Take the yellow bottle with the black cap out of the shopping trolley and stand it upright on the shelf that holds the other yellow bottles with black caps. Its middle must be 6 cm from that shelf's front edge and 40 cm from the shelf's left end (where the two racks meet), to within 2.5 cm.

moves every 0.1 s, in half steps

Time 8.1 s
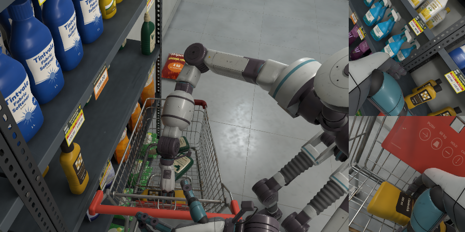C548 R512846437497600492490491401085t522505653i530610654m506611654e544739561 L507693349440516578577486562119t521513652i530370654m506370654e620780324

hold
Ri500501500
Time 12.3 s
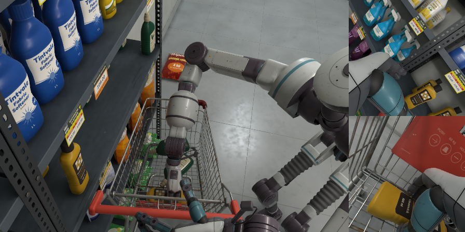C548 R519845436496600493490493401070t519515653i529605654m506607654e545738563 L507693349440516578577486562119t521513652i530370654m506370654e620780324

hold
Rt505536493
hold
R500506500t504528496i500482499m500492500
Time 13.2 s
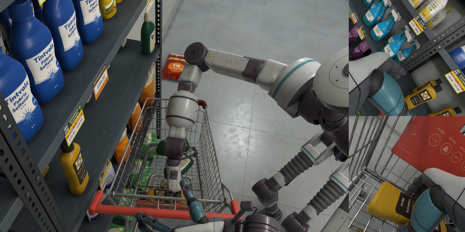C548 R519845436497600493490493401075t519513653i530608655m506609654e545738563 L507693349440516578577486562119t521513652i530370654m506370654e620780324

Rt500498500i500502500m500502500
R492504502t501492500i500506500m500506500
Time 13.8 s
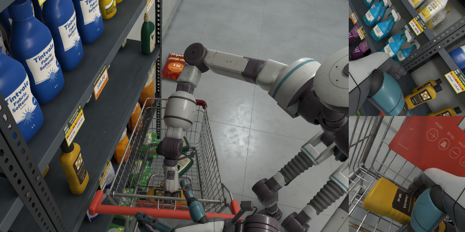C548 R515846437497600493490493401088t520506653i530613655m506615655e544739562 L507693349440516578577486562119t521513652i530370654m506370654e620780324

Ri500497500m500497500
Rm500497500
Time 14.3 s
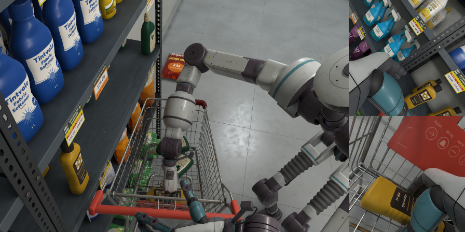C548 R515846437497600493490493401083t521507653i529610655m506611655e544739562 L507693349440516578577486562119t521513652i530370654m506370654e620780324

Ri500495500m500499500
Rt500505500i501500500
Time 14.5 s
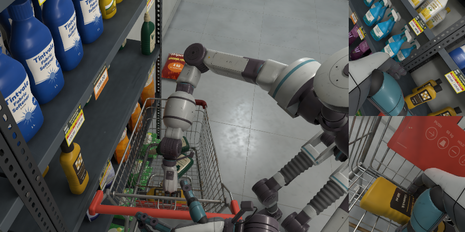C548 R515846437497600493490493401078t522511653i530608654m506610655e544739562 L507693349440516578577486562119t521513652i530370654m506370654e620780324

Rt500504500i500502500m500501500
Rt500504500
Rt500504500
Rt500504500
Rt500504500i500496500m500498500
Rt501517498i500487500m500493499
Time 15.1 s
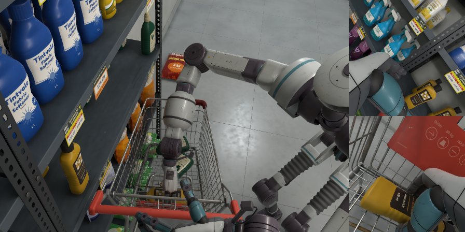C548 R515846437497600493490493401074t522515653i530608654m506610655e544739562 L507693349440516578577486562119t521513652i530370654m506370654e620780324

Rt502530495i500479499m500489499
Rt502535493i500477498m500488498
Rt502536493i500476498m500487499
hold
R500498500
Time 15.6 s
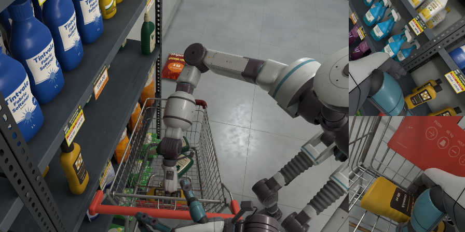C548 R515846437497600493490493401070t521516653i530606655m506608655e544739562 L507693349440516578577486562119t521513652i530370654m506370654e620780324

R500488500m500487498
R499476498
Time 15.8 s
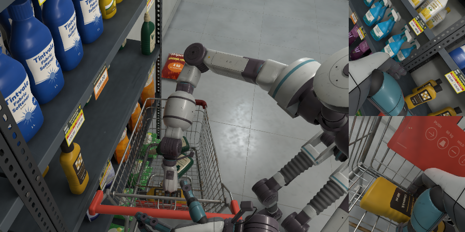C548 R515846437497600493490493401070t521516653i530606655m506608655e544739562 L507693349440516578577486562119t521513652i530370654m506370654e620780324

R501454498
R501438498
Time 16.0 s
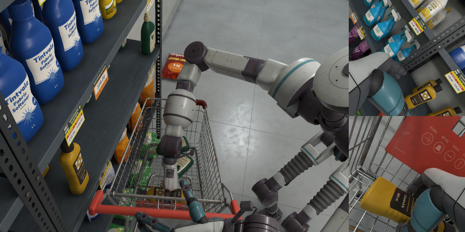C548 R515843437497600493490493401070t521516653i530606655m506608654e545737563 L507693349440516578577486562119t521513652i530370654m506370654e620780324

R501416498
R501406496e507460519
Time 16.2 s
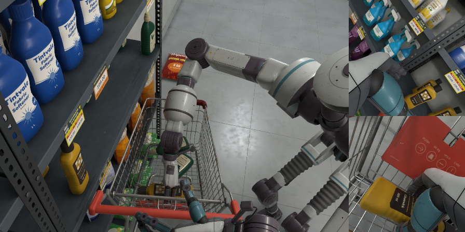C548 R515832437497600493490493401070t521516653i530606655m506608654e546734565 L507693349440516578577486562119t521513652i530370654m506370654e620780324

R503414495e507464517
R501432498e505472511
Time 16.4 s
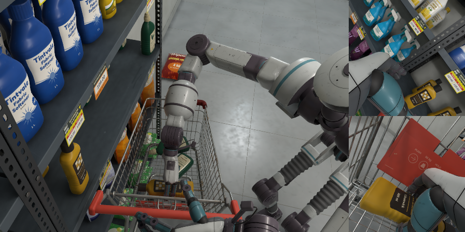C548 R515824436497600493490493401070t521516653i530606655m506608654e546730567 L507693349440516578577486562119t521513652i530370654m506370654e620780324

R502462499
hold
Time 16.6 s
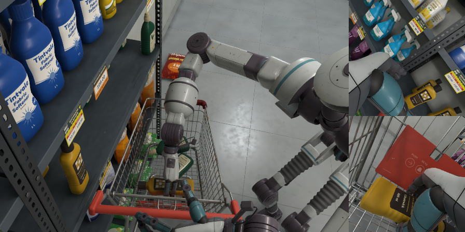C548 R515821436497600493490493401070t521516653i530606655m506608654e547728567 L507693349440516578577486562119t521513652i530370654m506370654e620780324

hold
hold
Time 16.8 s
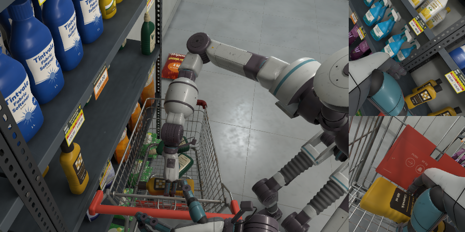C548 R515822436497600493490493401070t521516653i530606655m506608654e547729567 L507693349440516578577486562119t521513652i530370654m506370654e621780324

R502474499502500506500
R504450499504498514500
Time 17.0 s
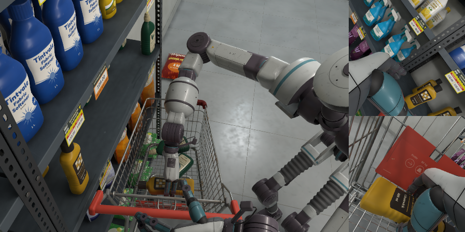C548 R515819436494600494490493401070t521516653i530606655m506608654e547728568 L507693349440516578577486562119t521513652i530370654m506370654e620780324

R505424497506496523500t503537492
R507412494507496527500
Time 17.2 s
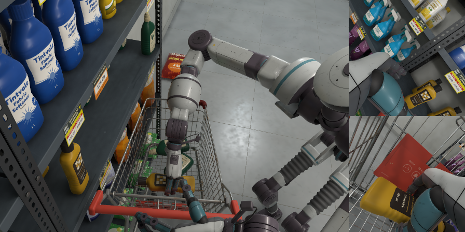C548 R515811436486599496492495400070t522516653i530606655m506608654e548726569 L507693349440516578577486562119t521513652i530370654m506370654e621780324

R502398491507498533500
R499392490508498537500
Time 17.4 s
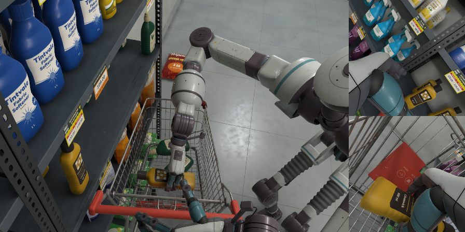C548 R515804435477597498493496400070t522516653i530606655m506608654e549724571 L507693349440516578577486562119t521513652i530370654m506370654e621780324

R493390488508498539500
R484394486508500539500
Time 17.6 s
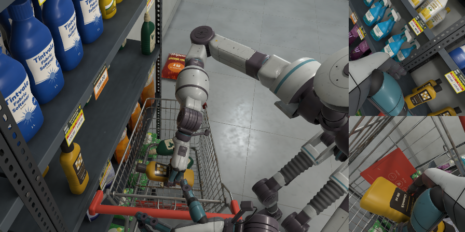C548 R513790434461592501494498400070t522516653i530606655m506608654e549722571 L507693349440516578577486562119t521513652i530370654m506370654e620780324

R473400484508502539500e484488486
R467402484506504540500
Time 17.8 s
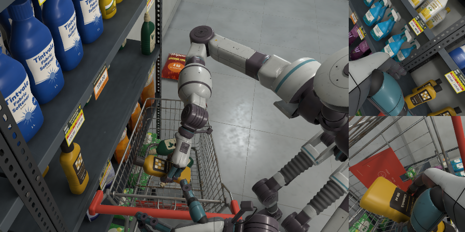C548 R509780433448585503493500400070t522516653i530606655m506608654e548721570 L507693349440516578577486562119t521513652i530370654m506370654e620780324

R460406484506504540500
R459410486506506540500
